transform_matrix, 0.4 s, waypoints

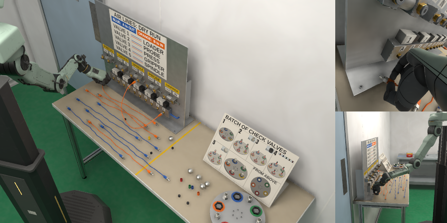R 733 -50 29, 19 -3 -98, 12 -99 5, 0, tips 23 43 128, 25 69 131, 8 54 77, -13 51 68. Base. Camera -844 -903 1464, 69 18 -70, 25 -97 0
matrix: 0.976 0.115 0.186 0.733 0.122 -0.992 -0.027 -0.050 0.181 0.049 -0.982 0.029; gripper: 0.000; thumb: 0.023 0.043 0.128; index: 0.025 0.069 0.131; middle: 0.008 0.054 0.077; ring: -0.013 0.051 0.068
base: 0.000 0.000 0.000

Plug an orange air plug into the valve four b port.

matrix: 0.969 0.156 0.194 0.724 0.173 -0.982 -0.076 -0.035 0.179 0.107 -0.978 0.074; thumb: 0.023 0.052 0.124; index: 0.027 0.058 0.124; middle: 0.008 0.054 0.076; ring: -0.014 0.052 0.067
